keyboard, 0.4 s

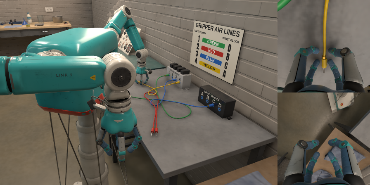R -46 366 415, -1 100 0, 98 1 19, 37, tips 0 -25 124, 25 0 123, 0 25 123, -25 0 123. L 20 602 1404, -2 100 2, -1 2 -100, 36, tips 0 24 123, 24 0 123, 0 -25 123, -25 0 123. Base. Camera 614, 0 44 90, 100 0 0

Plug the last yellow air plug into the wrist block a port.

L> r1 x23 thumb 0 -12 0 index -12 0 1 middle 0 12 0 ring 13 0 0
